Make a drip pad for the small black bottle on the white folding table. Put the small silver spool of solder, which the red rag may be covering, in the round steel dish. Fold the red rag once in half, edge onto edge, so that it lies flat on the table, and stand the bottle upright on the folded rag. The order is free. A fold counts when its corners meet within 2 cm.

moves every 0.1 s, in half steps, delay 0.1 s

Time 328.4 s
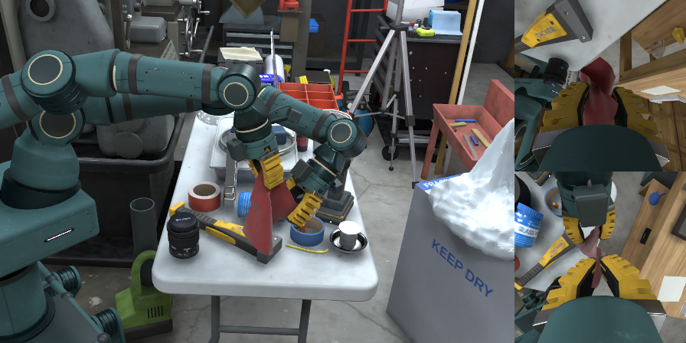C530 R512631473532594495548479415000e412588481 L523654478442574467549499413033e482614543

hold
hold
hold
hold
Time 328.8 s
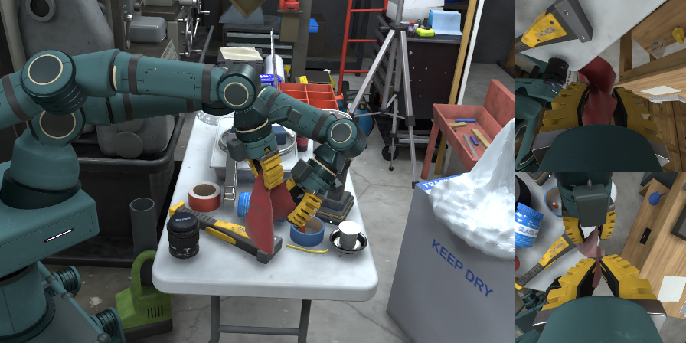C530 R512631473532595495548479415000e412588481 L523654478442574467549499413033e482614543

hold
hold
hold
hold
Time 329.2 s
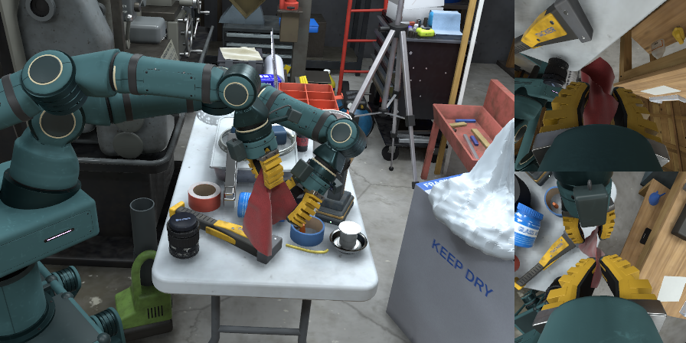C530 R512631473532595495548479415000e412588481 L523654478442574467549499413033e482614543

hold
hold
hold
hold
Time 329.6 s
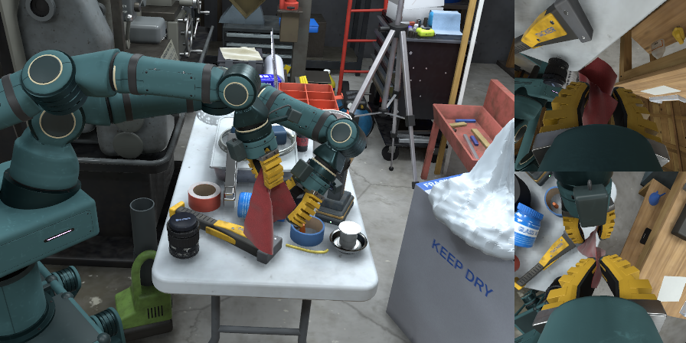C530 R512631473532595495548479415000e412588481 L523654478442574467549499413033e482614543

hold
hold
hold
hold
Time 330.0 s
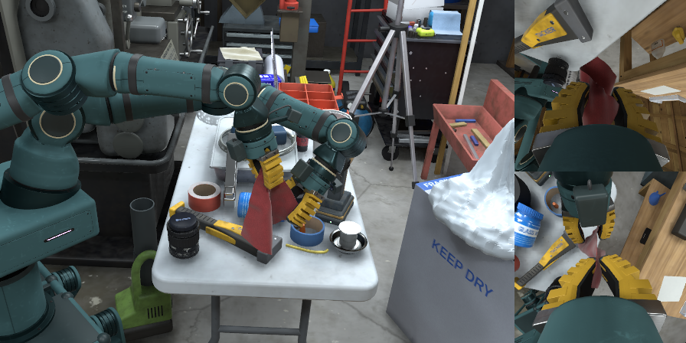C530 R512631473532595495548479415000e412588481 L523654478442574467549499413033e482614543

hold
hold
hold
hold
